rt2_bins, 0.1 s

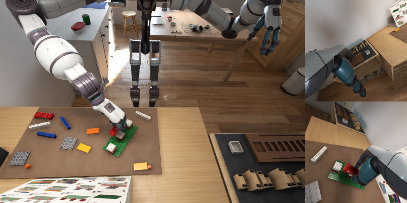R 730 -163 104, 1 -1 -100, 60 80 0, 14, tips 21 34 153, 23 82 155, 9 55 82. L 454 544 411, 0 0 -100, -100 0 0, 119, tips 21 13 152, 30 -130 154, 6 -130 154. Base. Camera 1140 -51 748, -66 9 -74, 6 100 6

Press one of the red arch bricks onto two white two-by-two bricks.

0 123 135 126 127 128 134 255 128 128 128 128 128 128 128 128 128 128 128 128 128 128 128 0 128 128 128 128 128 128 128 128 128 128 128 128
